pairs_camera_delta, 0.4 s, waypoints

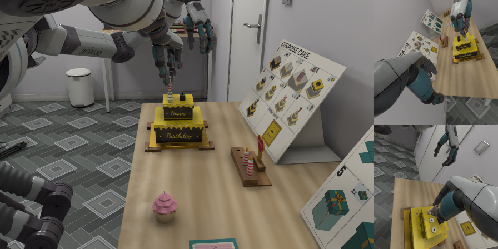R -53 -143 1006, 3 89 45, 53 -40 75, 0, tips 22 45 153, 25 71 154, 9 56 78. L 42 -297 1259, 0 92 40, -51 -34 79, 68, tips 22 -14 153, 30 -102 155, 6 -102 154. Base. Camera 1239, 0 -92 -40

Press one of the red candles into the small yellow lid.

R: position x=+2 y=+1 z=-1 thumb thumb_x=+2 thumb_y=+15 thumb_z=-4 index index_x=+2 index_y=-15 index_z=-6 middle middle_x=+0 middle_y=+0 middle_z=+0 | L: position x=+0 y=+0 z=+0 grip=+1 thumb thumb_x=+0 thumb_y=+0 thumb_z=+0 index index_x=+0 index_y=+0 index_z=+0 middle middle_x=+0 middle_y=+0 middle_z=+0 | base forward=+0 left=+0 turn_left=+0.0
